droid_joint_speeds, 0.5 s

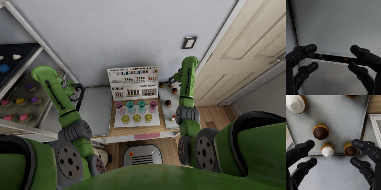R joints 16 7 52 58 53 -133 -55, 588 -323 174, 21 1 -98, 0 100 1, 62, tips 19 -39 146, 18 39 146, -18 39 147, -18 -39 147. L joints 29 -7 78 50 63 -143 30, 510 406 229, 21 0 -98, -98 0 -21, 57, tips 18 36 147, 18 -36 147, -18 -36 147, -18 36 147. Torso joints 732. Base. Camera 103 -6 786, 54 -5 -84, -9 -100 0

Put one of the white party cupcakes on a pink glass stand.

[-0.01, 0.74, -0.67, -0.48, -0.40, 0.66, -0.41, 0.50, 0.000, 0.000, 0.000, 0.000, 0.000, 0.000, 0.000, 0.000, 0.000, 0.000, 0.000, 0.000, 0.00, -0.01, 0.00, 0.00, 0.00, 0.00, 0.00, 0.55, 0.000, 0.000, 0.000, 0.000, 0.000, 0.000, 0.000, 0.000, 0.000, 0.000, 0.000, 0.000, 0.000, 0.000, 0.000, 0.000]
